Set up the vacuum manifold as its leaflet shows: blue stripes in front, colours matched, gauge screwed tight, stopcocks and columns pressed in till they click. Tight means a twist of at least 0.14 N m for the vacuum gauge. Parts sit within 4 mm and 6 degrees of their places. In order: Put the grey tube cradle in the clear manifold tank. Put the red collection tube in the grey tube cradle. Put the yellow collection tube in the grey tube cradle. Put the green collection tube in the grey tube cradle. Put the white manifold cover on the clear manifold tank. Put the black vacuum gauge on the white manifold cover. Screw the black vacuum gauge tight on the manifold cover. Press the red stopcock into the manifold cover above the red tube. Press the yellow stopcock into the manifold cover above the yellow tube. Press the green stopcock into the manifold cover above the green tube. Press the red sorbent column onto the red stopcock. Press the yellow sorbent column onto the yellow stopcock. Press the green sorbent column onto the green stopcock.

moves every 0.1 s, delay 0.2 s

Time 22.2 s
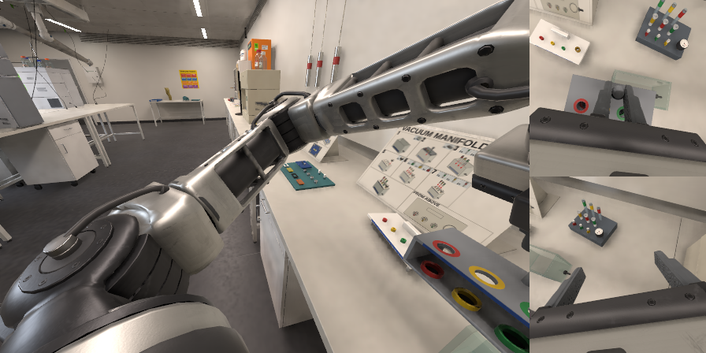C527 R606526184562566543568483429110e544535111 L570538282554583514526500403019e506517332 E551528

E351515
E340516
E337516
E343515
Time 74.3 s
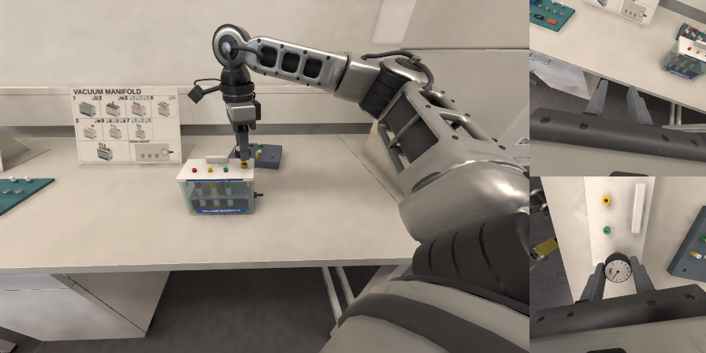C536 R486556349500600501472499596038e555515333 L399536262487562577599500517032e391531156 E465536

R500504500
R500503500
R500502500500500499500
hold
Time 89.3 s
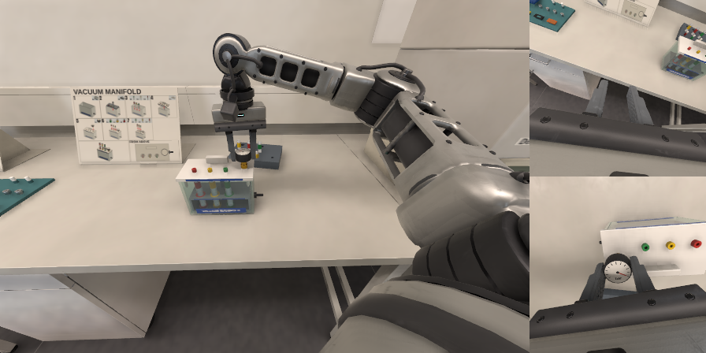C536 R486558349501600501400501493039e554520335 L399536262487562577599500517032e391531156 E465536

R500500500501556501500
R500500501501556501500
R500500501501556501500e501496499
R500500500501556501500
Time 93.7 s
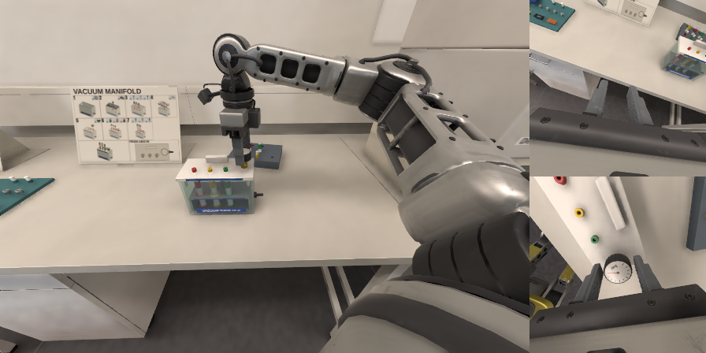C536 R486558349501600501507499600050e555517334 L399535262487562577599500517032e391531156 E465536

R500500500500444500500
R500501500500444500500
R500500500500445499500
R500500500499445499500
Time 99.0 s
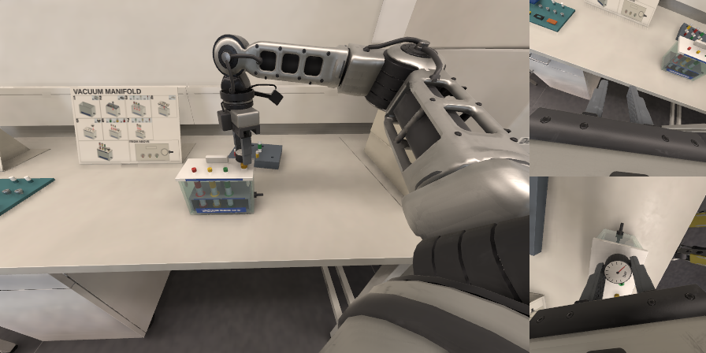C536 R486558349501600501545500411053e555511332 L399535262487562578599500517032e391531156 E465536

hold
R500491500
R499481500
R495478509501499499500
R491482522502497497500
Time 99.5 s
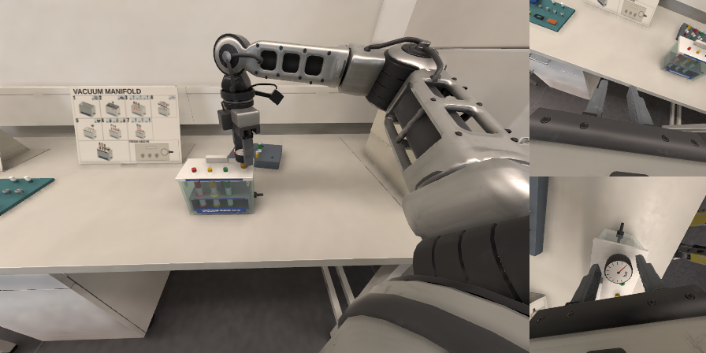C536 R486557349501600501545500411056e556510332 L399535262487562577599500517032e391531156 E465536

R485493535502494495500
R482506544503492494500
R484513540506490492500
R488514531508488492472
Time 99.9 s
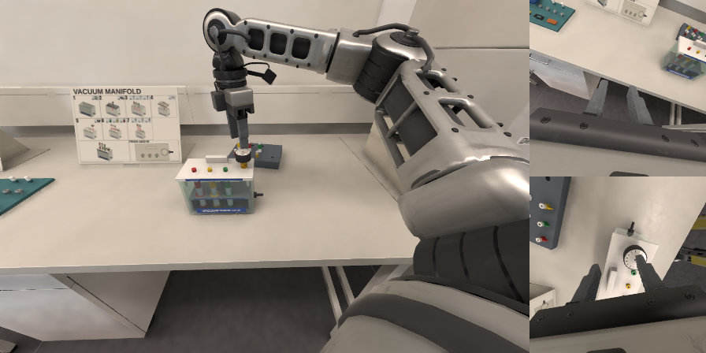C536 R482550358504600503549500413056e547508332 L399535262486562578599500517032e391531156 E465536

R492513523510487492500
R494514520510486491500e484499497
R494514518510486491500e486500498
R494514518510486491500
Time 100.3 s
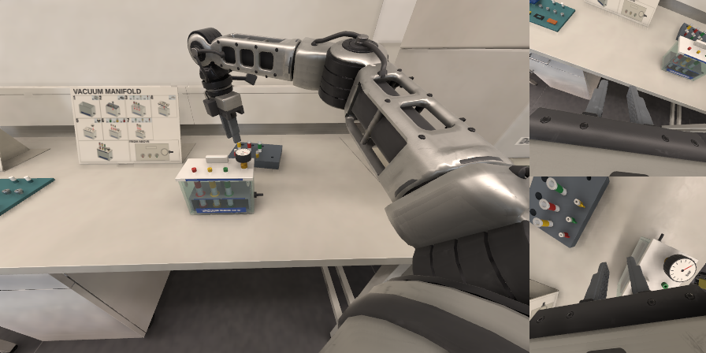C536 R477555372515598514563502422028e533509332 L399535262486562577599500517032e391531156 E465536

R494515517510486491500
R494515517510486492500
R494513516510486492500
R495513516510486492500
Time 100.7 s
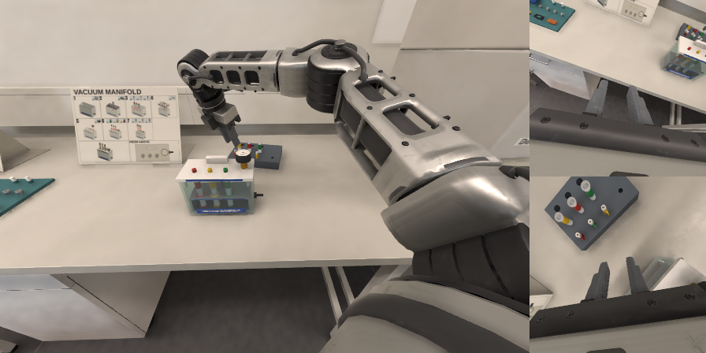C536 R475562380523592532578502437028e527511331 L399536262487562577599500517032e391531156 E465536

R494515517511486493500
R493516519512486495500
R493515520512486496500
R494515520512486496500
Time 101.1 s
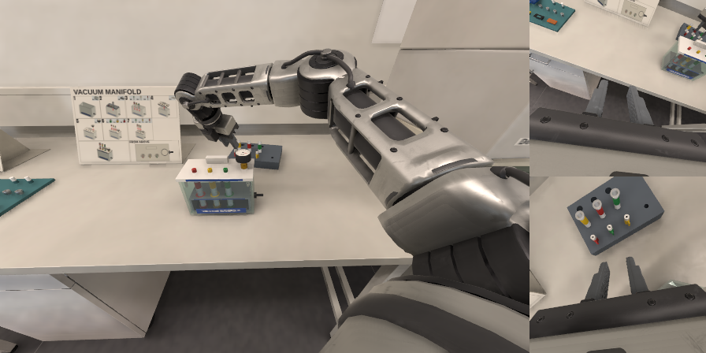C536 R472568387525583550589500455028e525513331 L399536262487562577599500517032e391531156 E465536

R495513519512486496500
R495512517512487496500
R497512515508491498500
R499512513504495499500
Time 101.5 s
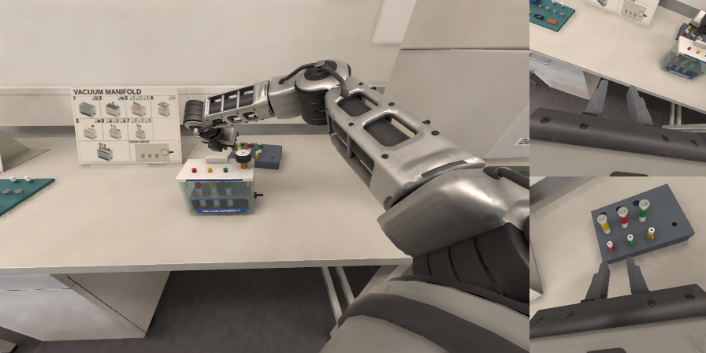C536 R470574395518571569597500475028e525517332 L399536262487562577599500517032e391531156 E465536

R500507509
R500503503
hold
hold
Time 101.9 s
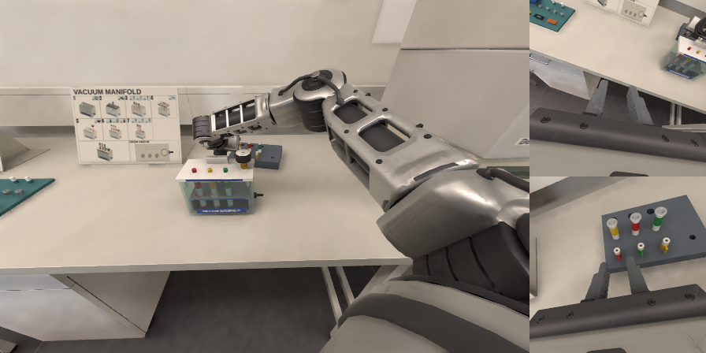C536 R469579401513565575599499484028e525520333 L399536262487562577599500517032e391531156 E465536

R502505508
R503510515501501501500
R504514518
R503514517
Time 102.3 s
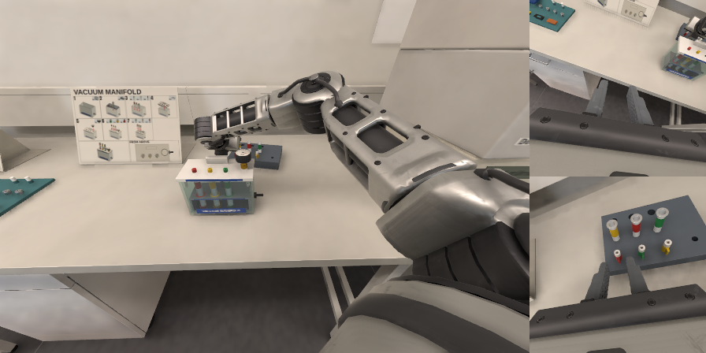C536 R469580403513564575599500483028e525521333 L399536262487562578599500517032e391531156 E465536

R503513515
R502511513
R501506507
R500502502
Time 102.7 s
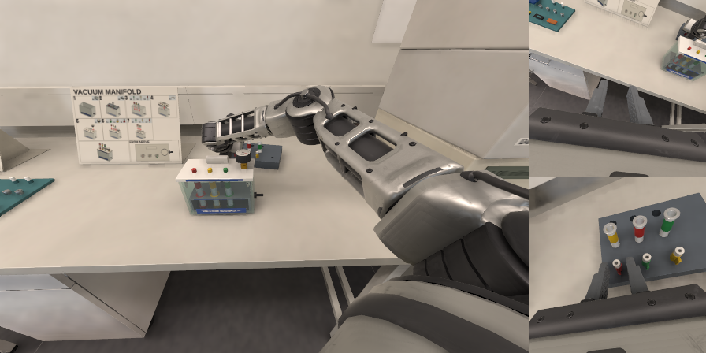C536 R471586410513564576599500483028e522526333 L399536262487562577599500517032e391531156 E465536

hold
R500500500500500500472
hold
hold
hold
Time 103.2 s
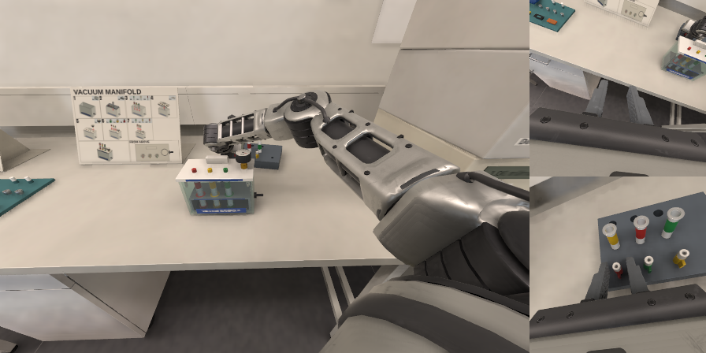C536 R471587411513564576599500483016e522528333 L399536262487562578599500517032e391531156 E465536

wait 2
R500490499
R499479497
R496471487500499500500
R492468475e509473497
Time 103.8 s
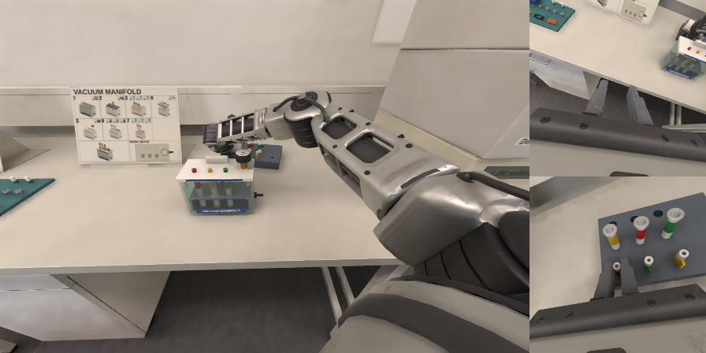C536 R471586411513564576599500483011e522527333 L399536262487562577599500517032e391531156 E465536

R490466467500498500500e508471496
R489467463500498500500e508473495
R489469460500498500500e506475494
R489471458499498500500
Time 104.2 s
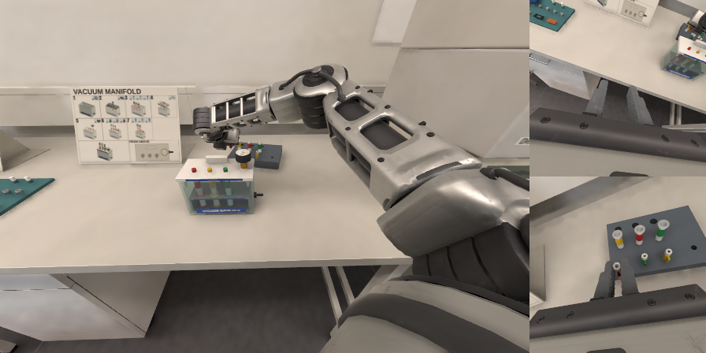C536 R468572402511564576599501485011e525516333 L399535262487562577599500517032e391531156 E465536

R489473455499497499500
R490475454500497499500
R490479452500497500500
R490483451500497500500
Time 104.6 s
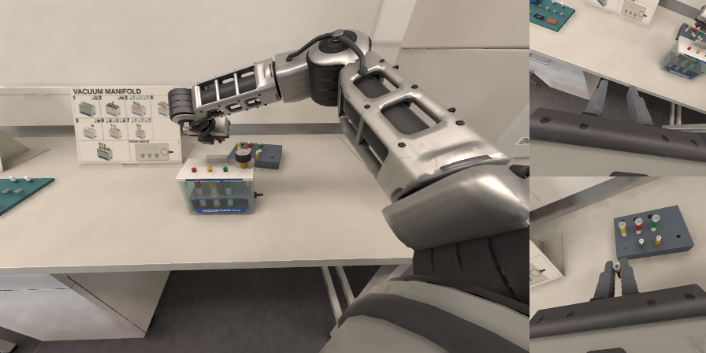C536 R463559384508564577599500490011e528506330 L399535262487562577599500517032e391531156 E465536

R489487450500497500500
R489492450500496500500e489485489
R490500453500496499500
R492506459500496499500
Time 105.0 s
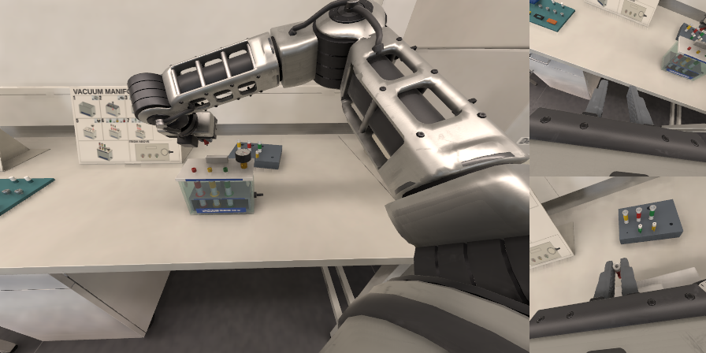C536 R459551363504563577600501494011e526499326 L399535262487562577599500517032e391531156 E465536

R494513474499497500500
R497516488
R499511496
R500504499
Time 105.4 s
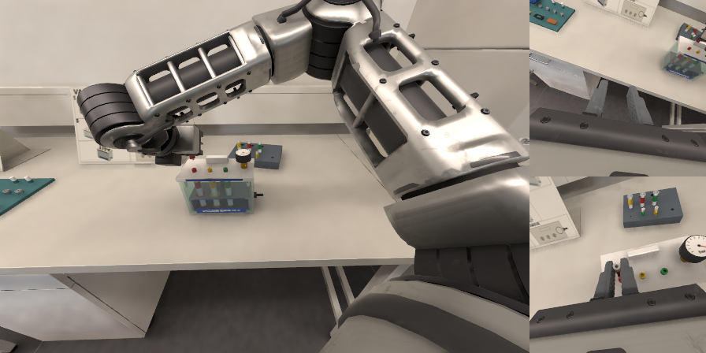C536 R455553347500563578600500500011e521497323 L399535262487562578599500517032e391531156 E465536

hold
hold
hold
R499503500500501500500
R499505500500502499500
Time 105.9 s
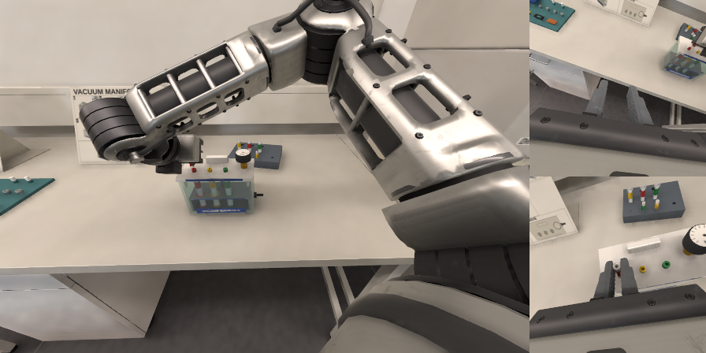C536 R455556345500564577600500500011e520498323 L399535262487562577599500517032e391531156 E465536

R499506500
R500506501
R501506501
R500506500
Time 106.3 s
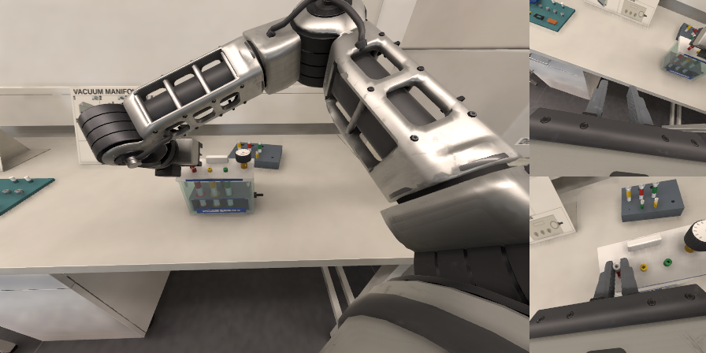C536 R455558346502564577600499498011e519499323 L399535262487562577599500517032e391531156 E465536

R500505500
R500505500
hold
R500505500
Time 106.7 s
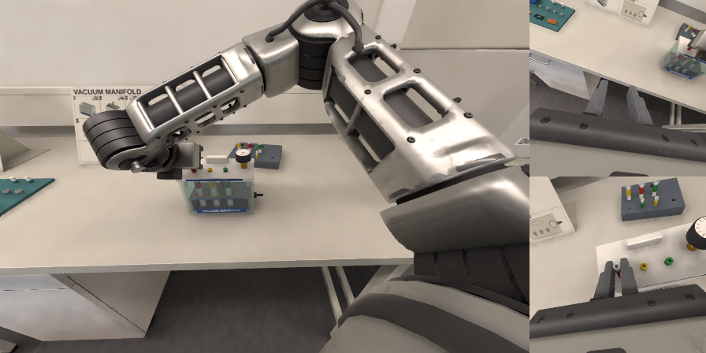C536 R455560346501563577600500499011e518500324 L399535262487562578599500517032e391531156 E465536

hold
hold
hold
R500500501500500500500
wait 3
R500500500500500500514
R500500500500500500513
hold
hold
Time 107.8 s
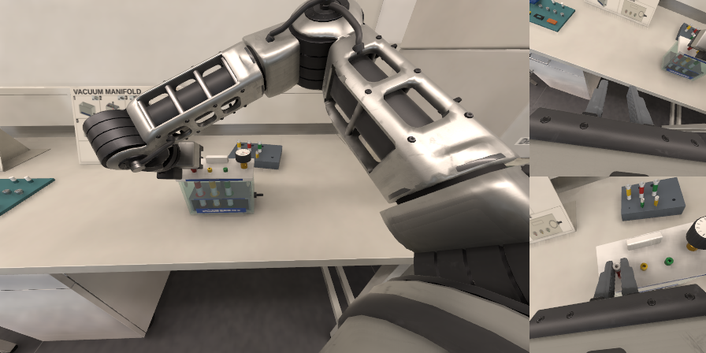C536 R455559346501564577600499499013e519500324 L399535262487562578599500517032e391531156 E465536

R500499497
R500495489
R503489487
R511484497500499500500
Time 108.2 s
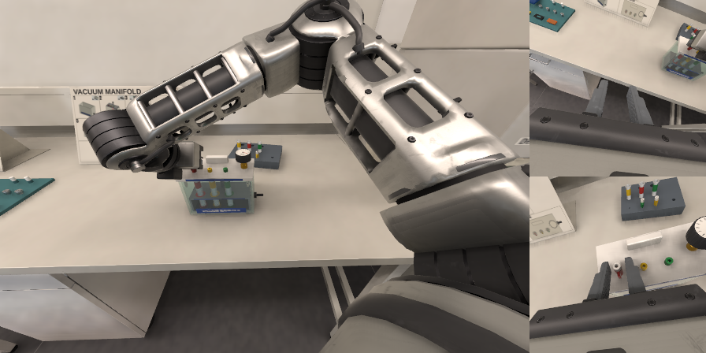C536 R455559345501563577600499499024e518500324 L399535262487562578599500517032e391531156 E465536

R520484512499499500500
R527488528498499500500
R530493540498499500500
R531497545499498500500
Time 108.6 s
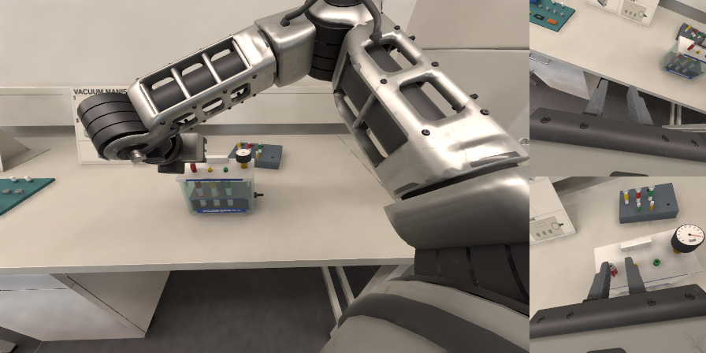C536 R459553344501564577600500500024e524497324 L399535262487562578599500517032e391531156 E465536

R530502545499498500504e542508507
R528507545498498500500e537510505
R527511545498498500500e533514505
R526518543498497500500e529516505
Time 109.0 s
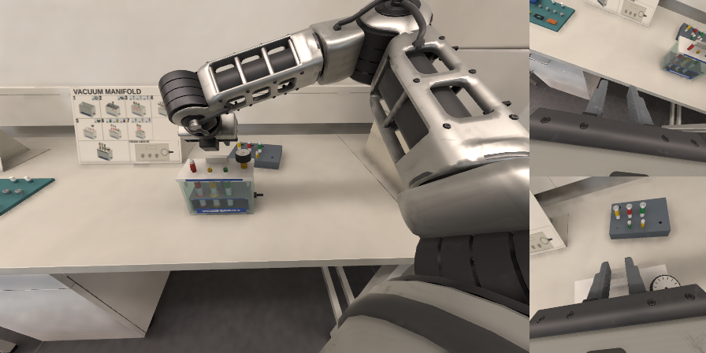C536 R472552362499566575600500502026e543499328 L399535262487562578599500517032e391531156 E465536

R525525540
R523531536499498500500
R522536532498498500500e519528506
R520537530498498500500e515530506
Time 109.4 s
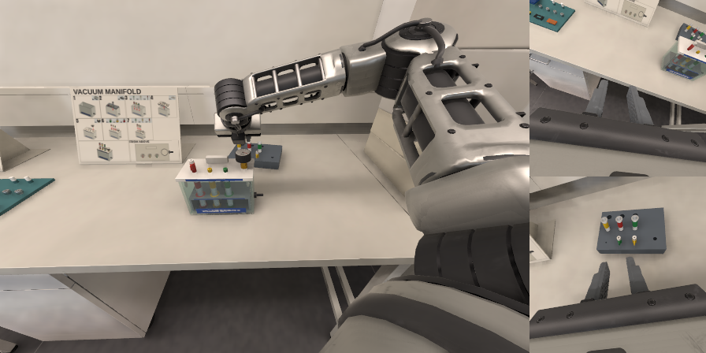C536 R484560381496568573600500506028e555506330 L399535262487562578599500517032e391531156 E465536

R517534526499498500500e509522504
R510525520
R504516513
R501507506
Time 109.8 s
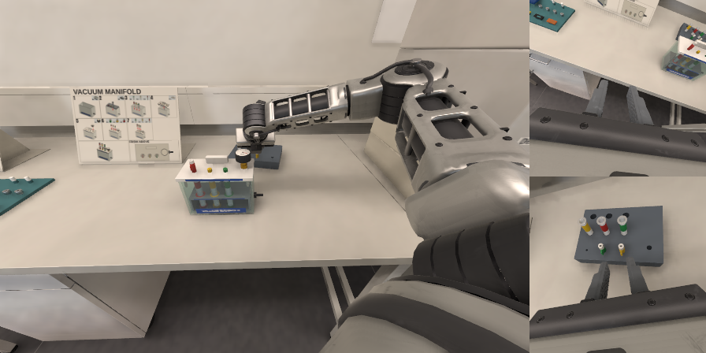C536 R492575394494570571600500509028e561517332 L399535262487562577599500517032e391531156 E465536

hold
hold
hold
hold
R500504508
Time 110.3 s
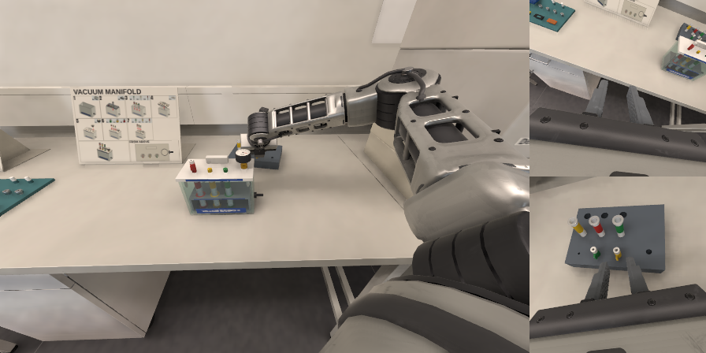C536 R493579397494570571600500509028e561519333 L399536262487562578599500517032e391531156 E465536

R500509515
R499514517
R498514516501500500500
R498513514
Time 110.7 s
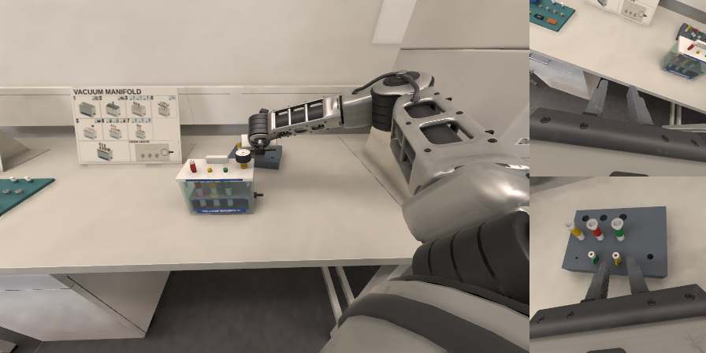C536 R493582401494570571600500509028e560520334 L399536262487562577599500517032e391531156 E465536

R499511512
R499506507
R500502502
hold
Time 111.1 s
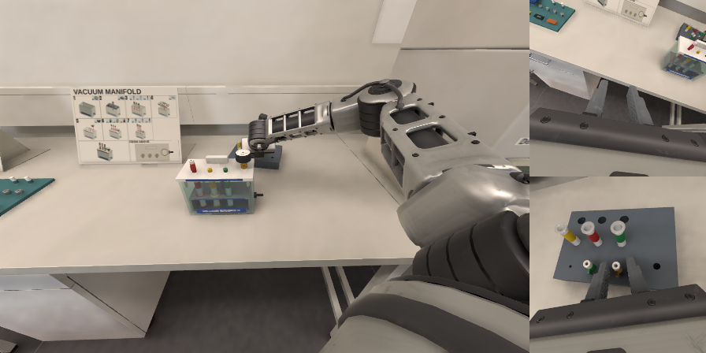C536 R493587407494569572600500509028e556523335 L399536262487562577599500517032e391531156 E465536

R500500500500500500472
R500500500
hold
hold
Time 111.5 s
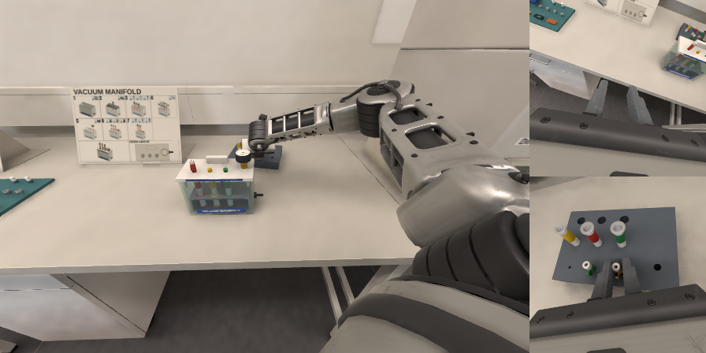C536 R493587407494569572600500509012e555524335 L399536262487562578599500517032e391531156 E465536

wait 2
R500489499
R499478497
R494470488500499500500e505484496
R489467479500498500500
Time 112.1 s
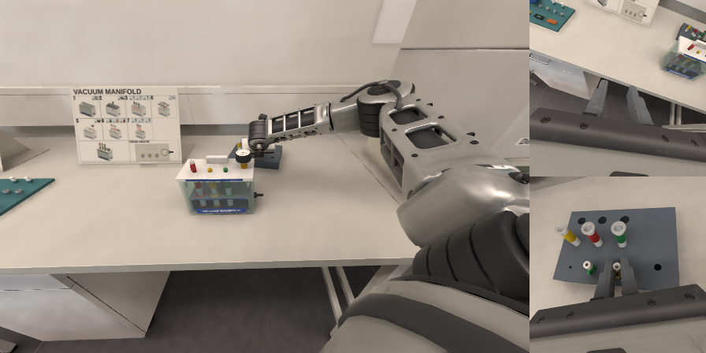C536 R493586407494569572600500509011e556523335 L399536262487562577599500517032e391531156 E465536

R484464471500497500500
R483463467500497500500
R482465464500497500500
R481469462500497500500e496481495
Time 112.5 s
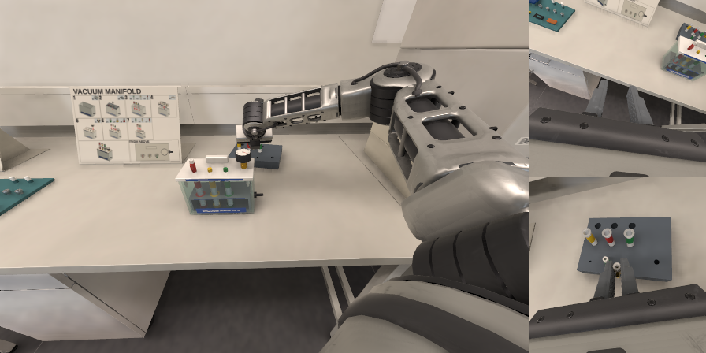C536 R488571399491569572599500512011e558516333 L399535262487562577599500517032e391531156 E465536

R480473459500497499500e492480495
R480476457e490481495
R480480455499498500500
R480484453499497500500
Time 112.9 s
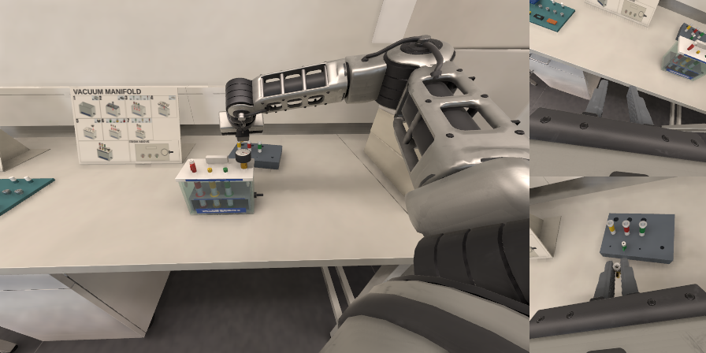C536 R480558383488569572599500516011e557509331 L399535262487562578599500517032e391531156 E465536

R480491452500496500500
R480497452500495500500
R481503455500495500500e479490497
R483508461500495500500e479492497
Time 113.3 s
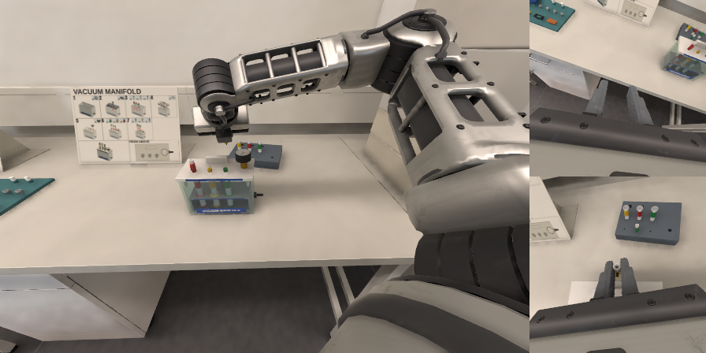C536 R472551363485569571598500520011e551502329 L399535262487562577599500517032e391531156 E465536

R488513475e484497499
R494516489
R499511497
hold
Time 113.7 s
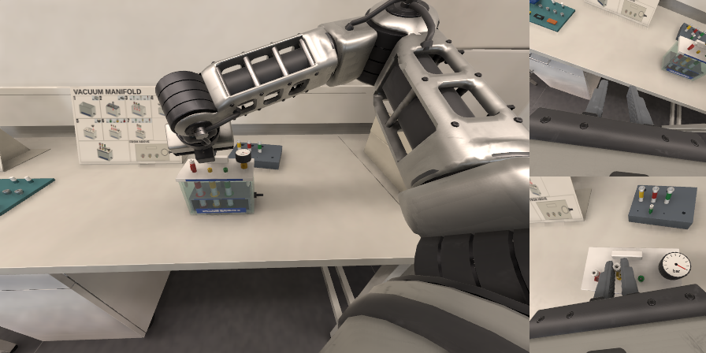C536 R465554347481569570596500527011e543499328 L399536262487562577599500517032e391531156 E465536

hold
hold
R499501501
R499503500
